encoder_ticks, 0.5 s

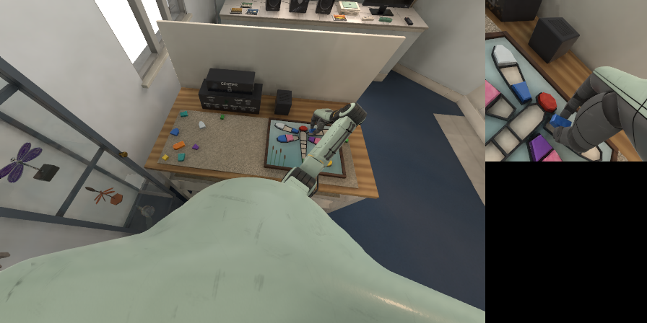R joints 35 38 72 26 -84 -44, 698 -309 58, 0 0 -100, 98 22 0, 7, tips 20 37 149, 21 73 151, 8 53 79, -13 50 71. Torso joints 565. Camera 94 7 746, 47 5 -88, 12 -99 0
2449,2484,2867,2349,1090,1545,7,20,37,149,21,73,151,8,53,79,-13,50,71,565

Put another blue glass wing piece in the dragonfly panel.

2452,2484,2842,2362,1100,1509,0,21,43,148,21,67,149,8,53,79,-13,51,70,565
